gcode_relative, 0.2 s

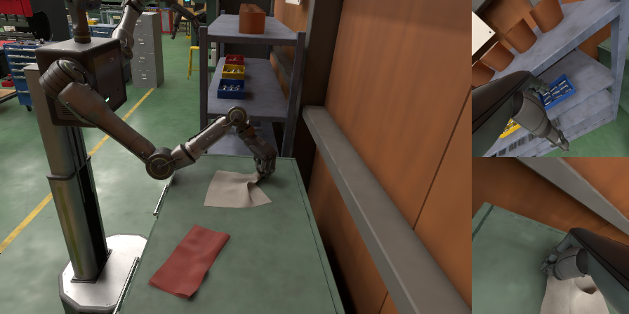R 792 -260 1099, 0 0 -100, 91 -41 0, 0, tips 18 49 149, 28 56 148, 8 63 150, -12 48 74, -25 47 67. L 400 409 1497, 0 0 -100, -100 0 0, 114, tips 18 13 147, 25 -124 148, 5 -125 149, -15 -125 145, -33 -123 122. Camera 681 -1287 1707, 0 88 -47, 100 2 5

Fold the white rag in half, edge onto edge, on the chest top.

T1 G91 G1 X0.2 Y0.5 Z5.1 A-0.2 B-0.4 C0.3 S0.2
T1 M100 (thumb) 1.4 6.9 -3.4
T1 M100 (index) -1.1 -3.8 -2.2
T1 M100 (middle) -1.0 -3.3 -2.3
T1 M100 (ring) 0.4 0.0 -1.0
T1 M100 (little) -0.4 -0.1 -1.4
